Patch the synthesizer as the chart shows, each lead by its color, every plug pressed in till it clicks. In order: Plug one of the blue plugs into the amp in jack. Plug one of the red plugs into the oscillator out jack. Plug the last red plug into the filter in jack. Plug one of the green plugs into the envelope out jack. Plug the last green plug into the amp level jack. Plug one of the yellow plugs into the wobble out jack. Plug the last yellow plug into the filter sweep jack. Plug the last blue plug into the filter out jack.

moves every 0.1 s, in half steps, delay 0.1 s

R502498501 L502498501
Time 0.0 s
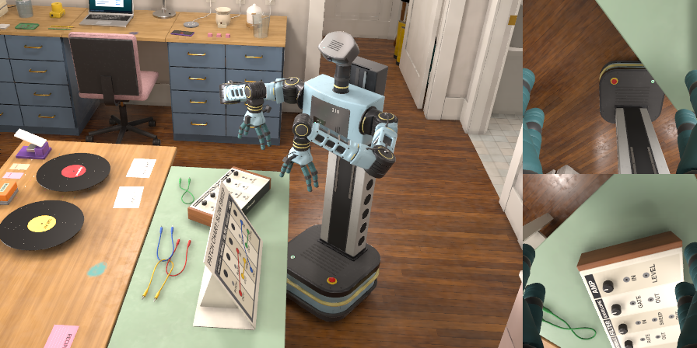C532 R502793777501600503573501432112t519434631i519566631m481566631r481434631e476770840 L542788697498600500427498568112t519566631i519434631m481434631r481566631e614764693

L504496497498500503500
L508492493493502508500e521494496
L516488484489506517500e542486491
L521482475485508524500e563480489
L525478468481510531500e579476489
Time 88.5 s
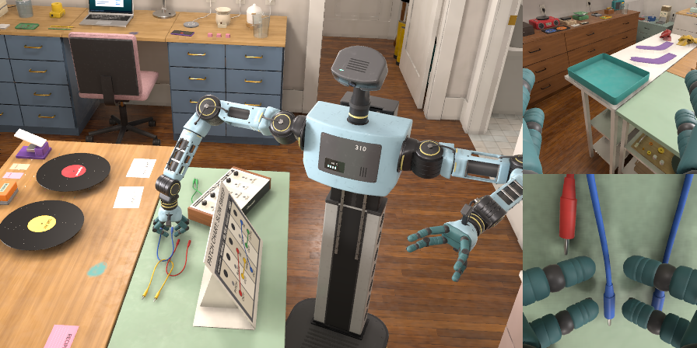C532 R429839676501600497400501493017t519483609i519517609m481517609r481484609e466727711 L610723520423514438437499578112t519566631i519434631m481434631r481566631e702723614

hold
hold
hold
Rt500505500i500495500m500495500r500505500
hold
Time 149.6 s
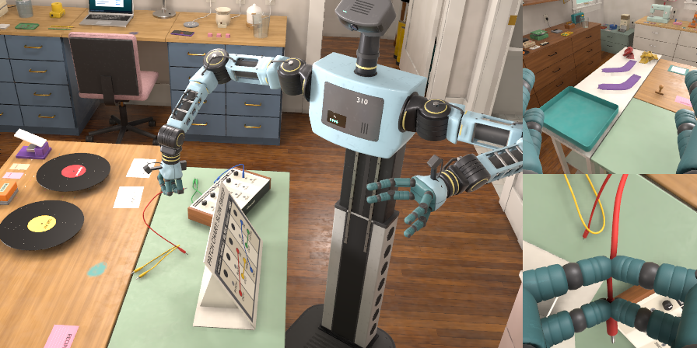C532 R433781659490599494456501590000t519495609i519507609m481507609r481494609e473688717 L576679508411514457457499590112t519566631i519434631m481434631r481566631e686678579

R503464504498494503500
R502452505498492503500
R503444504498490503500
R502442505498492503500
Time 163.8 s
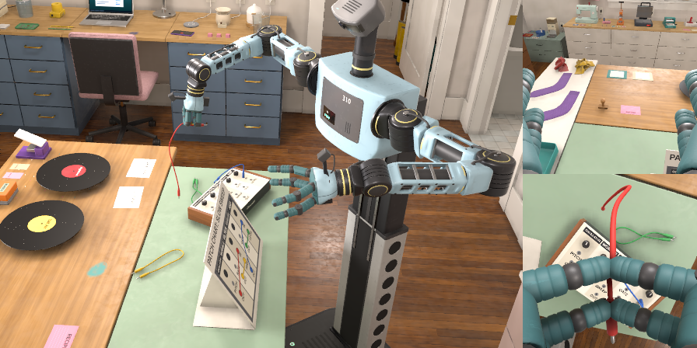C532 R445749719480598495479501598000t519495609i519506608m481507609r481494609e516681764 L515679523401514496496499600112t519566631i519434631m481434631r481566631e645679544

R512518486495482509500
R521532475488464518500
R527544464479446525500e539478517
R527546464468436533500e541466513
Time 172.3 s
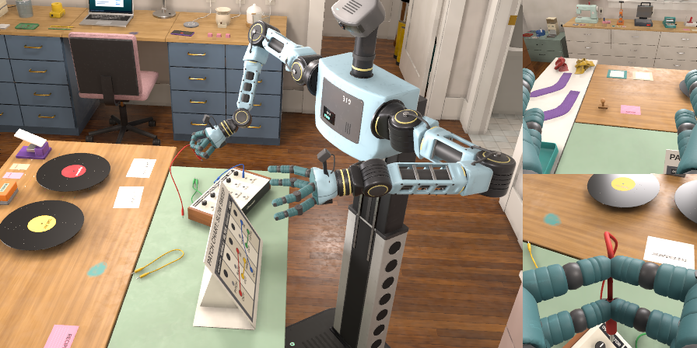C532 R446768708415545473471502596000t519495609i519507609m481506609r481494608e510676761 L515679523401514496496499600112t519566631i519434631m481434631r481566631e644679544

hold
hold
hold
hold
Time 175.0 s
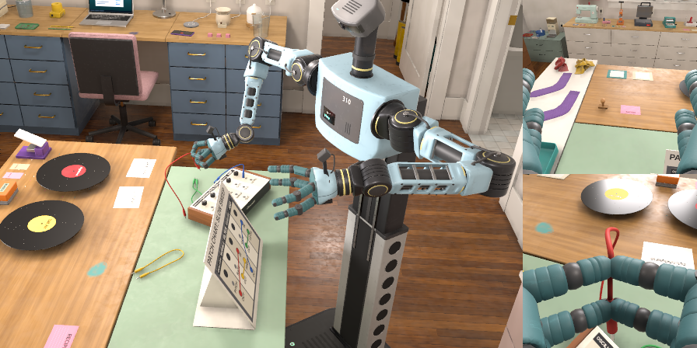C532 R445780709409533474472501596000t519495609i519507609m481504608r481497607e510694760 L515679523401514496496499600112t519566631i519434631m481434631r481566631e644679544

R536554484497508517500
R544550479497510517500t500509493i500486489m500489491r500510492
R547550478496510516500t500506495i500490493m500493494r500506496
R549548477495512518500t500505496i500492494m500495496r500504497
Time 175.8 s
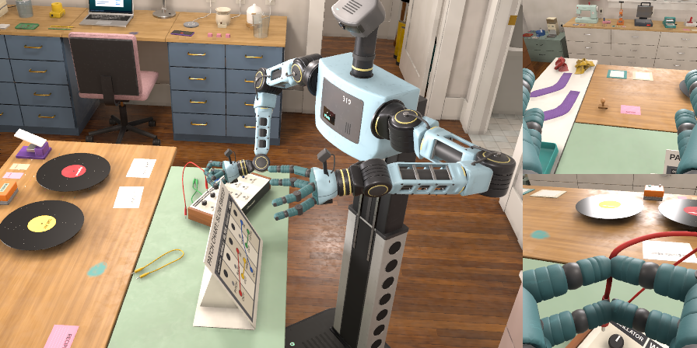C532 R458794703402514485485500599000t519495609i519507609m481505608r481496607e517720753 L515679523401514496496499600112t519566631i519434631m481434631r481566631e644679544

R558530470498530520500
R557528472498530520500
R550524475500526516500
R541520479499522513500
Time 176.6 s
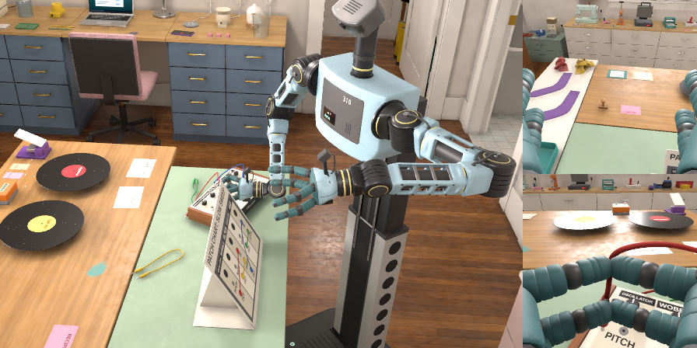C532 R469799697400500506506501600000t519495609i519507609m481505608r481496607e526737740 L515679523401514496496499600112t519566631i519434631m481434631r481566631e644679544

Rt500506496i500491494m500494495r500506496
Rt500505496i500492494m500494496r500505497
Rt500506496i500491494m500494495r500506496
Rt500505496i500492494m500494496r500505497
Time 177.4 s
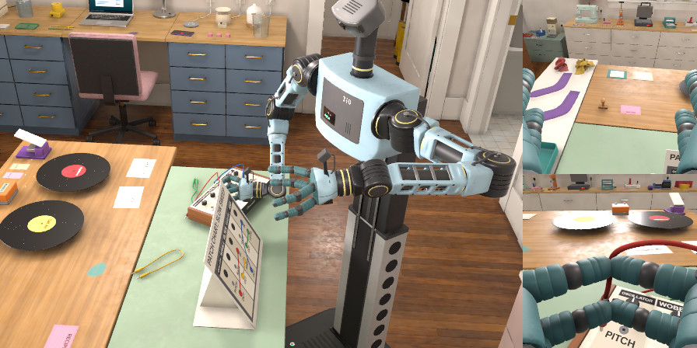C532 R469800697400501506506501600000t519495609i519507610m481506611r481496609e526737740 L515679523401514496496499600112t519566631i519434631m481434631r481566631e644679544

Rm500501503r500498503
Rm500502504r500497504
hold
Rm500502503r500498503
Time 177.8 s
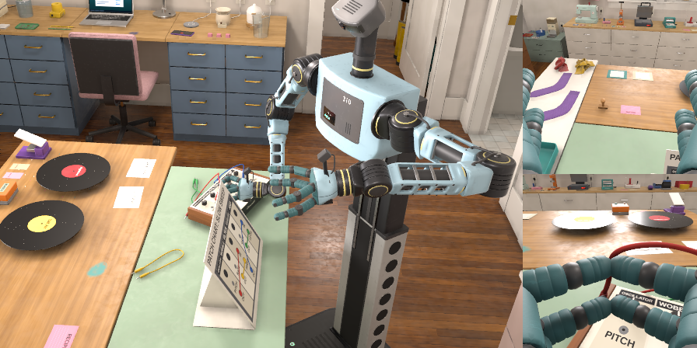C532 R469800697400501506506501600000t519495609i519507610m481508615r481493613e526737740 L515679523401514496496499600112t519566631i519434631m481434631r481566631e644679544

Rm500502503r500498503
Rm500503503r500498503
Rm500503503r500498503
Rm500503503r500498503
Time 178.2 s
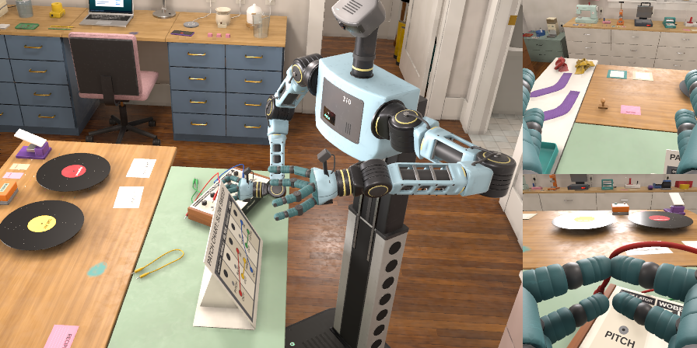C532 R469800697400501506506501600000t519495609i519507610m481510618r481491616e526737740 L515679523401514496496499600112t519566631i519434631m481434631r481566631e644679544

Rm500502503r500497503
Rm500502503r500497503
Rm500503503r500497503
Rm500503503r500497503
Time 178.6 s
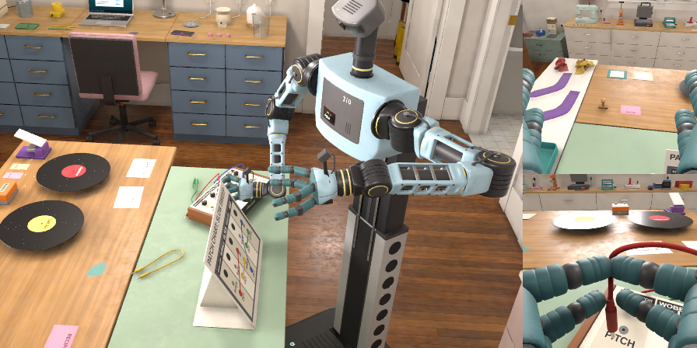C532 R469800697400501506506501600000t519495610i519507610m481513622r481488620e526737740 L515679523401514496496499600112t519566631i519434631m481434631r481566631e644679544

Rm500503503r500497503
Rm500503503r500497503
Rm500503503r500497503
R501500503m500503502
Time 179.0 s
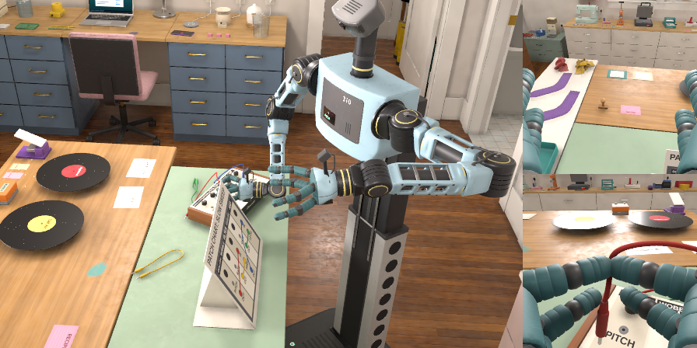C532 R469800697400501506506501600000t519495610i519507610m481517625r481484623e526737740 L515679523401514496496499600112t519566631i519434631m481434631r481566631e644679544

Rm500504502r500497502
Rm500504502r500497502
Rm500503502r500497502
Rm500503502r500497502
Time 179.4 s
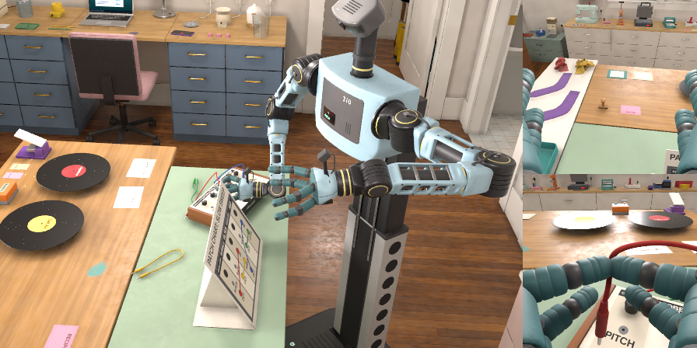C532 R469800697400501506506501600000t519495610i519507610m481522628r481481626e526737740 L515679523401514496496499600112t519566631i519434631m481434631r481566631e644679544

Rm500503502r500497502
Rm500503502r500497502
R501502503502500501500m500503502r500497502
R502506505503500504500m500503502r500497502
R501514507504500505500r500497502
R502522508505500507500r500497502
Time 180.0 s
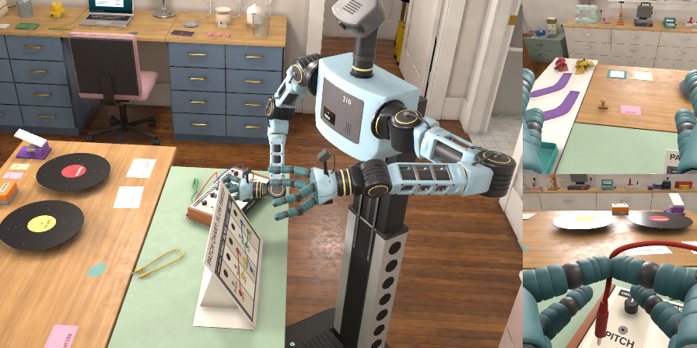C532 R469800697400499506506500600000t519495610i519507610m481527631r481476629e527738740 L515679523401514496496499600112t519566631i519434631m481434631r481566631e644679544

R501530510507500508500r500497502
R501532510507500508500
R501530510508500507500
R502526508506500506500
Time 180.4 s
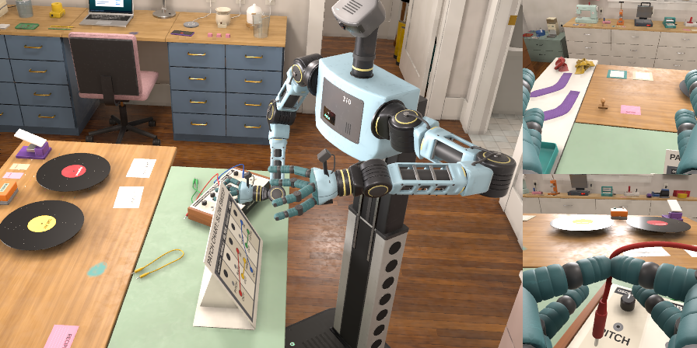C532 R469804698400495506506497600000t519495610i519507610m481527631r481473631e528741735 L515679523401514496496499600112t519566631i519434631m481434631r481566631e644679544

R501518507
R503510504503500502500
R501504503
hold
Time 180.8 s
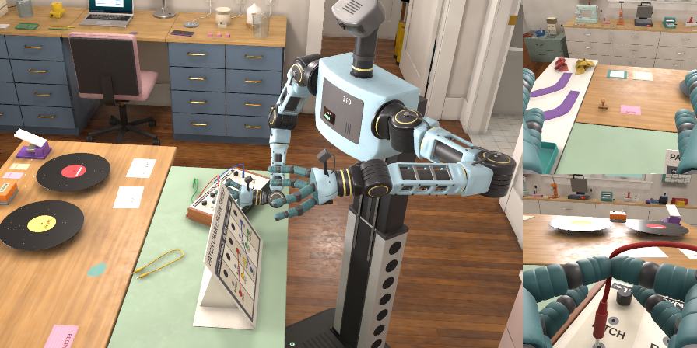C532 R469807699400492506506494600000t519495610i519507610m481527631r481473631e529743733 L515679523401514496496499600112t519566631i519434631m481434631r481566631e644679544

hold
hold
R498504503
R495506504
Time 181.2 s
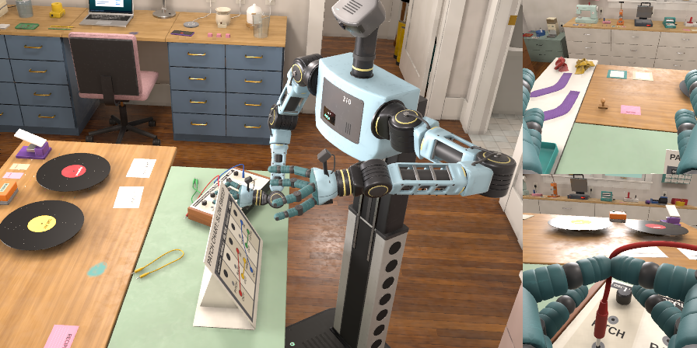C532 R469807699400493506506494600000t519495610i519507610m481527631r481473631e529743733 L515679523401514496496499600112t519566631i519434631m481434631r481566631e644679544

R494508503
R496508503
R499508502
R501508503
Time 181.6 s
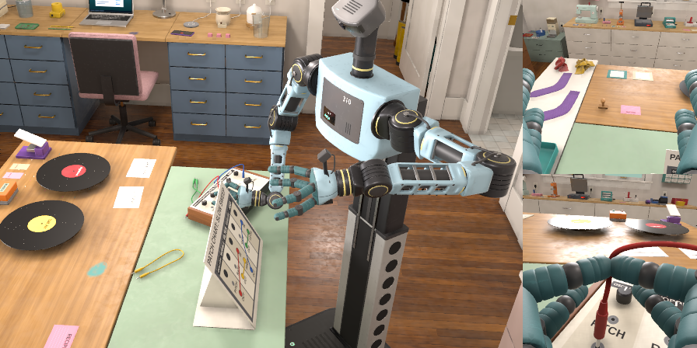C532 R468809699400492506506494600000t519495610i519507610m481527631r481473631e529743731 L515679523401514496496499600112t519566631i519434631m481434631r481566631e644679544

R502510501
R501510503
R502508501
R501506503
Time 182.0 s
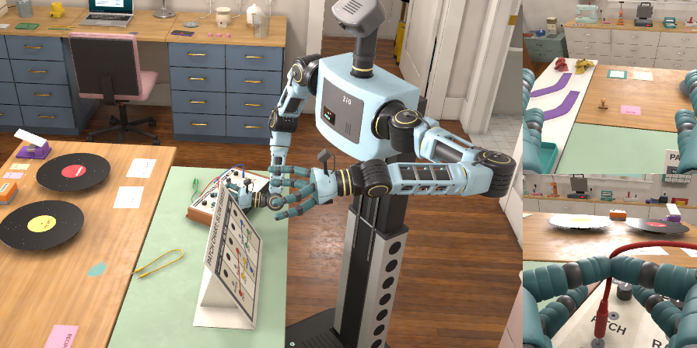C532 R468810699400492506506494600000t519495610i519507610m481527631r481473631e530744730 L515679523401514496496499600112t519566631i519434631m481434631r481566631e644679544

hold
R501504503
hold
hold
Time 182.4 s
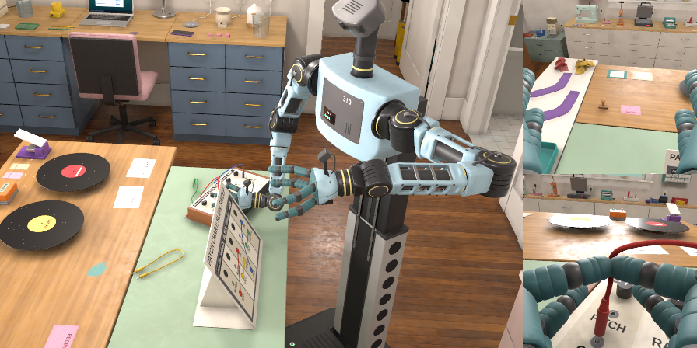C532 R468810699400493506506494600000t519495610i519507610m481527631r481473631e530744730 L515679523401514496496499600112t519566631i519434631m481434631r481566631e644679544

hold
hold
hold
hold
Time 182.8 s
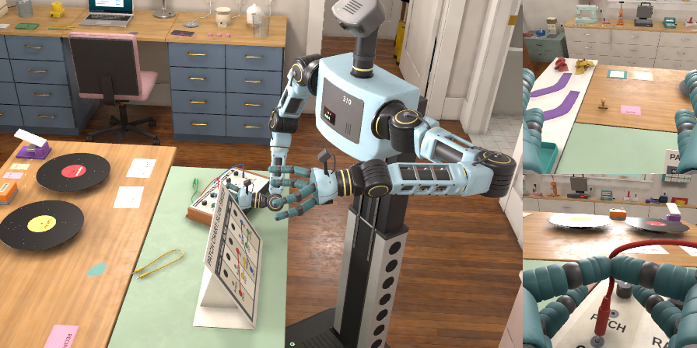C532 R468810699400493506506494600000t519495610i519507610m481527631r481473631e530744729 L515679523401514496496499600112t519566631i519434631m481434631r481566631e644679544

hold
hold
hold
hold
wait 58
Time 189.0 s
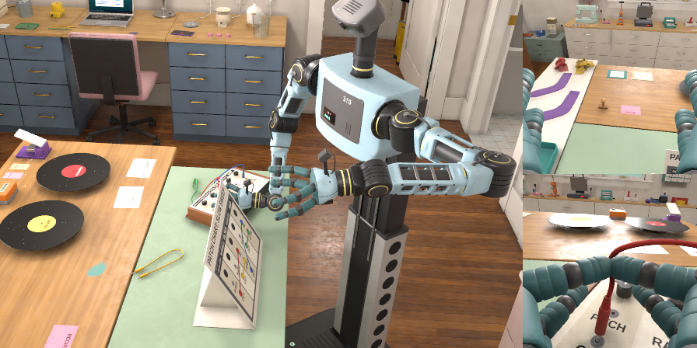C532 R468811699400493506506494600000t519495610i519507610m481527631r481473631e530744729 L515679523401514496496499600112t519566631i519434631m481434631r481566631e644679544

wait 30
R502500501498500499500
R503500499496500495500
R504498497493502492500
R505498496492502489500
R506498494492500486500
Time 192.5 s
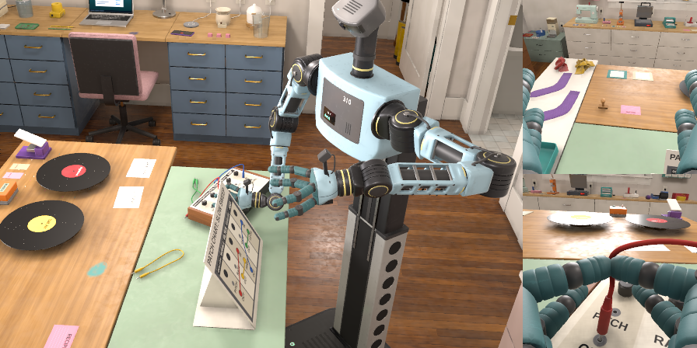C532 R468810699400496507507496600000t519495610i519507610m481527631r481473631e530743731 L515679523401514496496499600112t519566631i519434631m481434631r481566631e644679544

R508498493490500485500
R506498494492500486500
R505498496492500489500
hold
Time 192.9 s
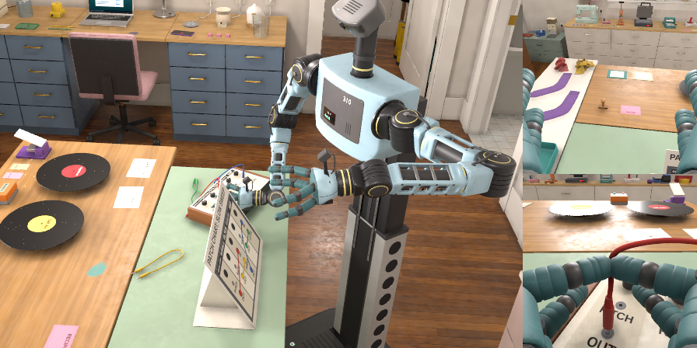C532 R469810698400505507507500600000t519495610i519507609m481527631r481473631e529742734 L515679523401514496496499600112t519566631i519434631m481434631r481566631e644679544

hold
hold
R502500501
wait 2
Rt500500499i500500499m500512491r500488491
hold
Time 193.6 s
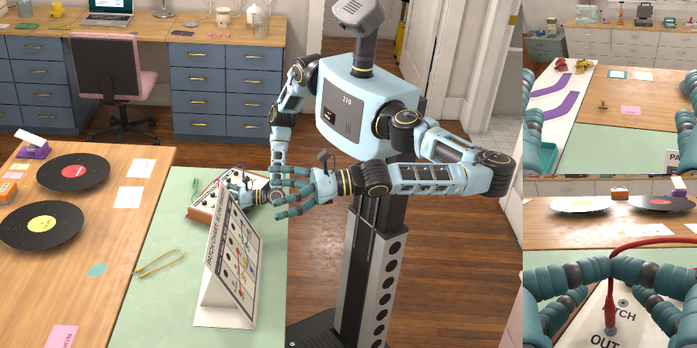C532 R469810697400505507507501600000t519495610i519507610m481528631r481473631e529741735 L515679523401514496496499600112t519566631i519434631m481434631r481566631e644679544

Rm500509491r500491491
Ri500499500m500500492r500500492
Rm500496493r500504493
Ri500499500m500494494r500506494
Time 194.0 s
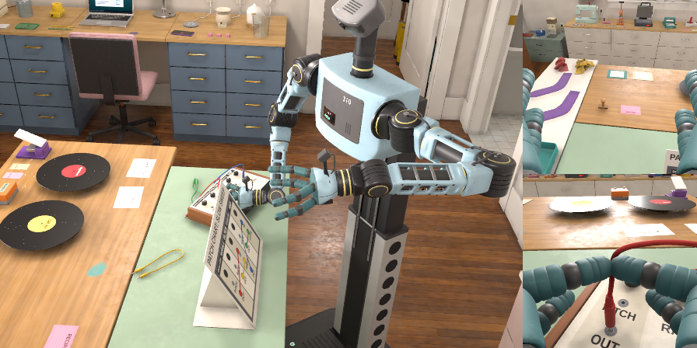C532 R469810697400505507507501600000t519494609i519508610m481536620r481464620e529741735 L515679523401514496496499600112t519566631i519434631m481434631r481566631e644679544

Rm500494494r500506494
Rm500494495r500506495
Rm500496496r500504496
Rm500497497r500503497
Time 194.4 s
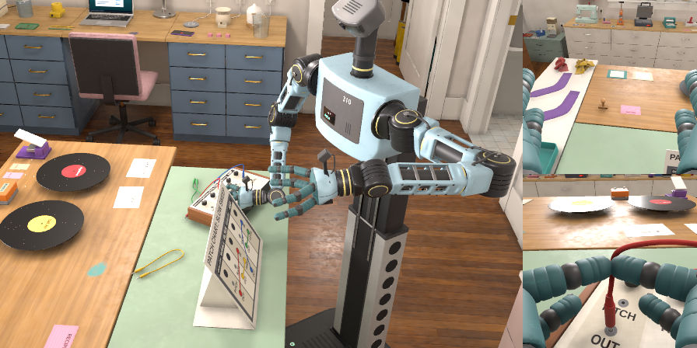C532 R469810697400505507507501600000t519494609i519508610m481529613r481471613e529741735 L515679523401514496496499600112t519566631i519434631m481434631r481566631e644679544

Rm500497497r500503497
hold
Rm500497498r500503498
Rm500496499r500504499
Rm500496499r500504499
Rm500495500r500505500
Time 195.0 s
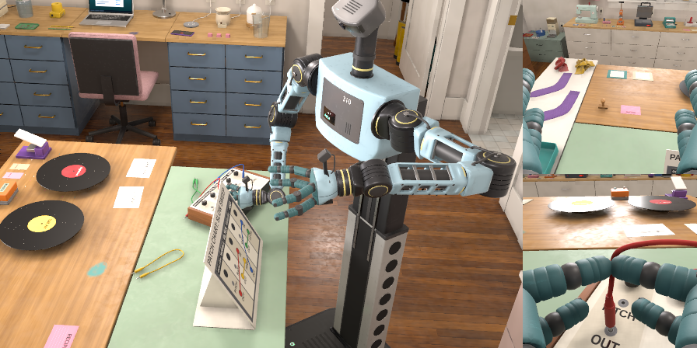C532 R469810697400505507507501600000t519494609i519508610m481523609r481477609e529741735 L515679523401514496496499600112t519566631i519434631m481434631r481566631e644679544

Rm500495500r500505500
Rm500495500r500505500
Rm500495500r500505500
Rm500495500r500505500
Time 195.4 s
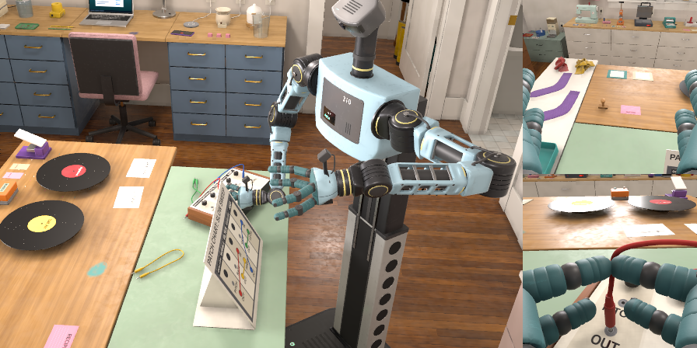C532 R469810697400505507507501600000t519494609i519508610m481517609r481483609e529741735 L515679523401514496496499600112t519566631i519434631m481434631r481566631e644679544

Rm500495500r500505500
Rm500495500r500505500
Rm500495500r500505500
Rm500495500r500505500
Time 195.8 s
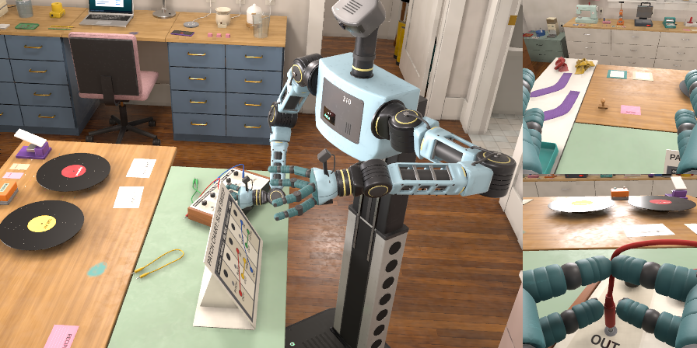C532 R469810697400505507507501600000t519494609i519508610m481511609r481489609e529741735 L515679523401514496496499600112t519566631i519434631m481434631r481566631e644679544

Rm500495500r500505500
Rm500495500r500505500
Rm500495500r500505500
Rm500495500r500505500
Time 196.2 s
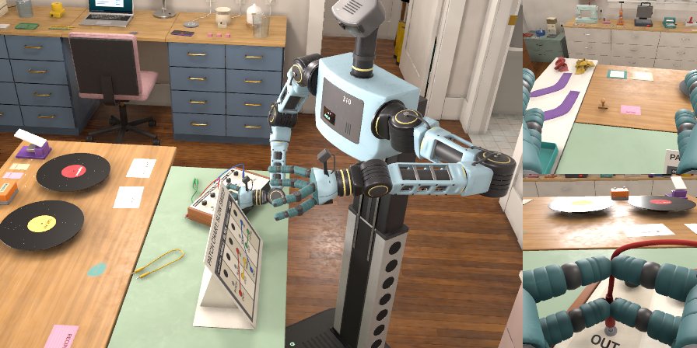C532 R469810697400505507507501600000t519494609i519508610m481506610r481494610e529741735 L515679523401514496496499600112t519566631i519434631m481434631r481566631e644679544

Rm500494499r500506499
Rt500501499i500497498m500497497r500503497
Rt500503498i500495496m500495495r500505495
Rm500494495r500506495
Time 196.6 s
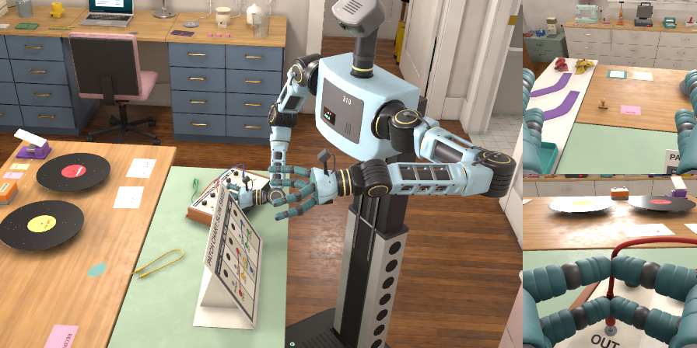C532 R469810697400505507507501600000t519494609i519507609m481506610r481494610e529741735 L515679523401514496496499600112t519566631i519434631m481434631r481566631e644679544

Rt500503498i500495497m500494495r500506495
Rt500503498i500494497m500493495r500507495
R503500502t500504497i500494496m500493494r500507494
R506502501i500494495m500492494r500508494
R509502500i500493495
Rt500505496m500491493r500509493
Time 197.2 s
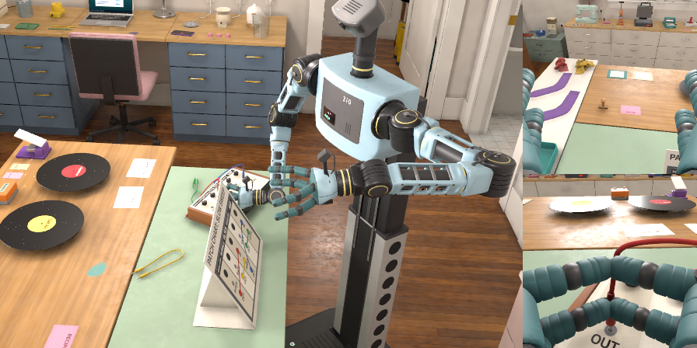C532 R470811697400505507507501600000t519495608i519506609m481506610r481495610e529742735 L515679523401514496496499600112t519566631i519434631m481434631r481566631e644679544

Ri500492494
Rm500490492r500510492
Rt500506496i500491493
Rm500489491r500511491
R501500503i500490492
Rt500506495m500488490r500512490
Rt500507495i500489491
Rm500487489r500513489
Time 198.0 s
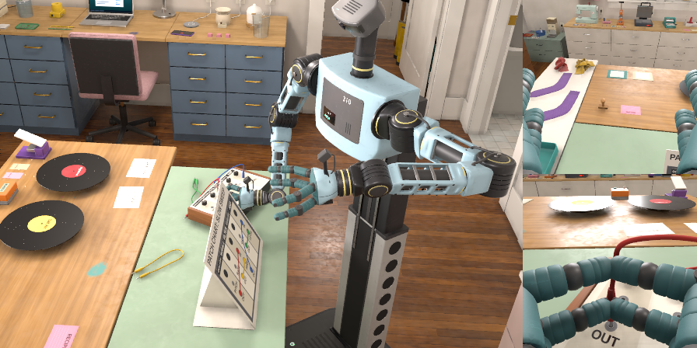C532 R470811697400505507507501600000t519496608i519506608m481505609r481495609e530742735 L515679523401514496496499600112t519566631i519434631m481434631r481566631e644679544

R503500502t500507494i500488490
R506502501499500497500t500508494m500486488r500514488
R510502503499498493500i500487489m500486487r500514487
R512504502499498486500m500485487r500515487
R512504502499498481500t500508493i500486488m500485486
R508506502498500478500
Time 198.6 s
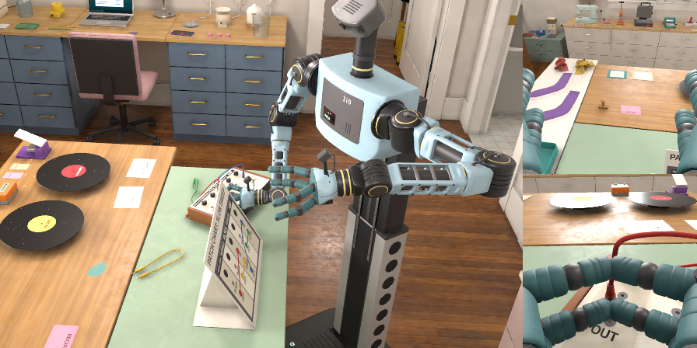C532 R472811697401510506506501600000t519496608i519506608m481505609r481495609e530740737 L515679523401514496496499600112t519566631i519434631m481434631r481566631e644679544

R501508503497500480500
R499508502498500483500
R497506501498500487500
hold
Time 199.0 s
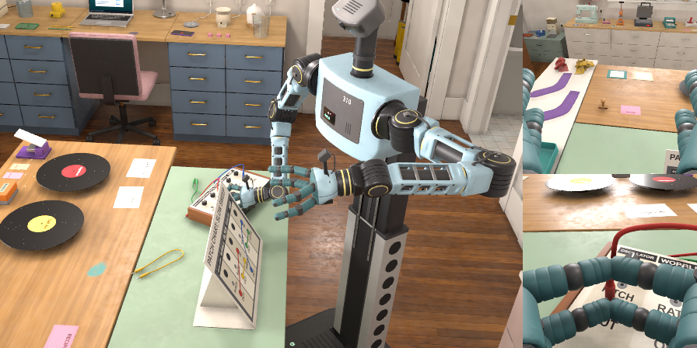C532 R472813697402520506506501600000t519496608i519505608m481505609r481495609e529738740 L515679523401514496496499600112t519566631i519434631m481434631r481566631e644679544

R501502503500500496500
R501500503
hold
hold
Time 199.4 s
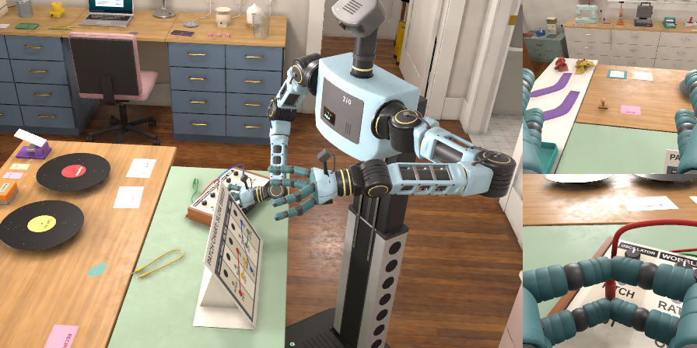C532 R472813697403523506506501600000t519496608i519505608m481505609r481495609e529738740 L515679523401514496496499600112t519566631i519434631m481434631r481566631e644679544

Rt500508494m500494499r500506499
Rm500497502r500503502
Rm500501503r500498503
Rm500502503r500497503
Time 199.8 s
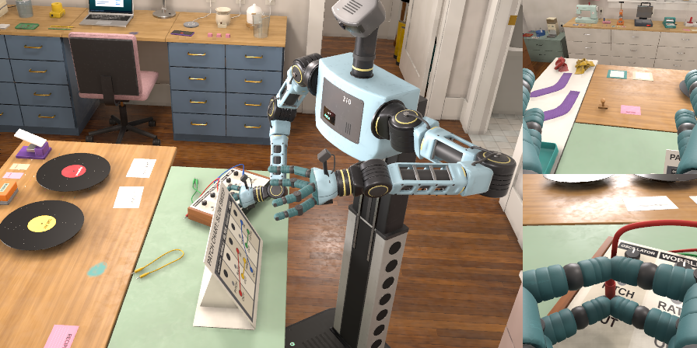C532 R472813697403523506506501600000t519496608i519505608m481507613r481493613e528738740 L515679523401514496496499600112t519566631i519434631m481434631r481566631e644679544

Rm500503503r500497503
Rm500502503r500498503
Rm500502503r500498503
Rm500502503r500498503
Rm500502503r500498503
Rm500503503r500498503
Rm500503503r500498503
Rm500503503r500497503
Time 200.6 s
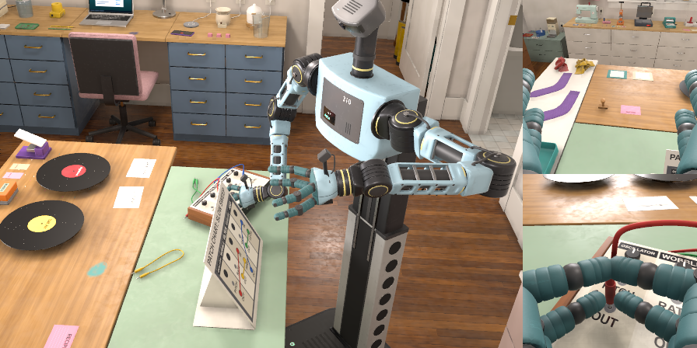C532 R472813697403523506506501600000t519496608i519505608m481513620r481487621e528738740 L515679523401514496496499600112t519566631i519434631m481434631r481566631e644679544

Rm500503503r500497503
Rm500503503r500497503
Rm500503503r500497503
Rm500503503r500497503
Rm500503502r500497502
Rm500503502r500497502
Rm500503502r500497502
Rm500503502r500497502
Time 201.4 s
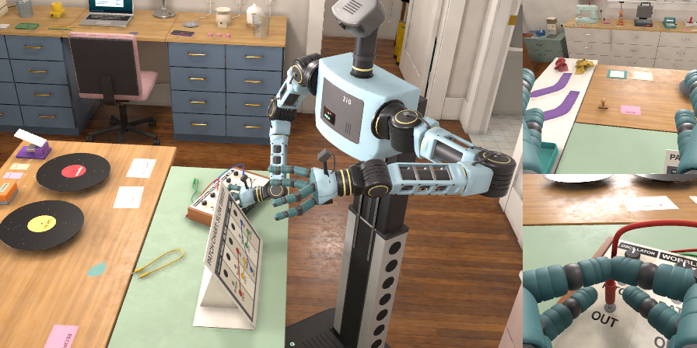C532 R472813697403523506506501600000t519496608i519505608m481520627r481480627e528738740 L515679523401514496496499600112t519566631i519434631m481434631r481566631e644679544

Rm500503502r500497502
Rm500503502r500497502
Rm500503502r500497502
Rm500503502r500497502
Rm500503502r500496502
R498500503m500503502r500497502
R494500503
hold
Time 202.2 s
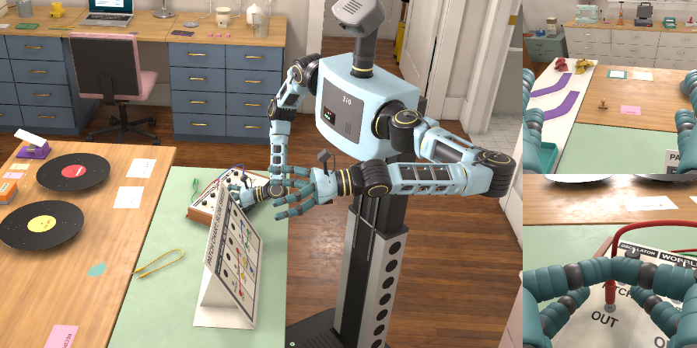C532 R472813697403523506506501600000t519496608i519505608m481526631r481474631e528738740 L515679523401514496496499600112t519566631i519434631m481434631r481566631e644679544

hold
hold
hold
Rm500492500r500508500
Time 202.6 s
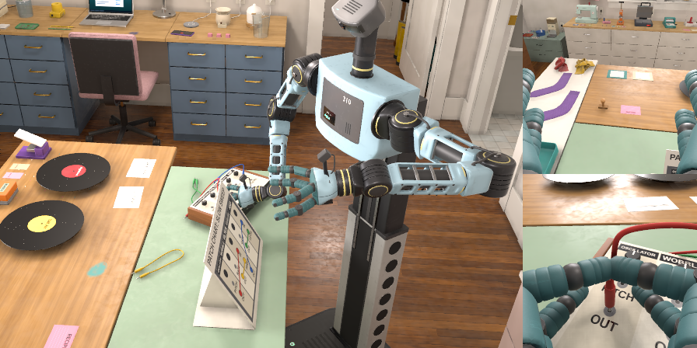C532 R471813697403523506506501600000t519496608i519505608m481527631r481473631e528738740 L515679523401514496496499600112t519566631i519434631m481434631r481566631e644679544

Rm500491499r500510499
Rm500491499r500510499
Rm500491498r500510498
Rm500491498r500509498
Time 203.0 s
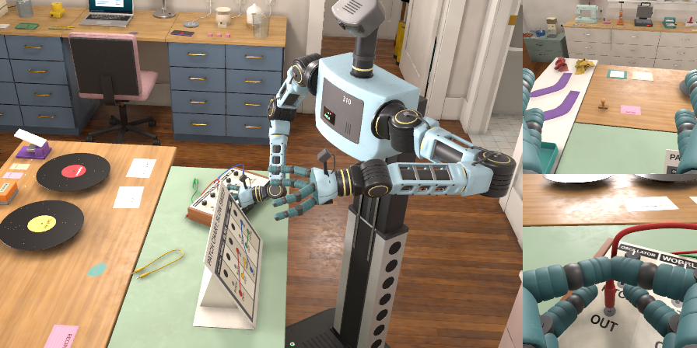C532 R471813697403523506506501600000t519496608i519505608m481517630r481484630e528738740 L515679523401514496496499600112t519566631i519434631m481434631r481566631e644679544

Rm500491498r500509498
Rm500492498r500508498
Rm500492498r500508498
Rm500492498r500509497
